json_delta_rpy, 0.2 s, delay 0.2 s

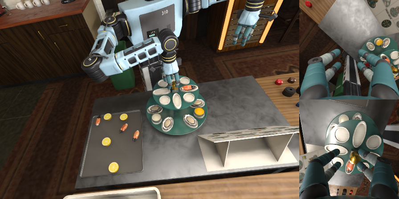R 391 -81 307, 0 1 -100, -99 15 0, 42, tips 19 -29 131, 19 29 131, -19 29 131, -19 -29 131. L 402 294 402, 0 -1 -100, 44 -90 0, 41, tips 18 29 131, 19 -28 132, -19 -28 131, -19 29 131. Base. Camera 864 -310 824, -63 14 -77, 39 91 -15

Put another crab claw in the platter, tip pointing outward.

{"right": {"position": {"x": -6.6, "y": -41.4, "z": -5.4}, "rotation": {"roll": -0.1, "pitch": -0.2, "yaw": 6.0}, "grip": 0.38}, "left": {"grip": 0.37}}
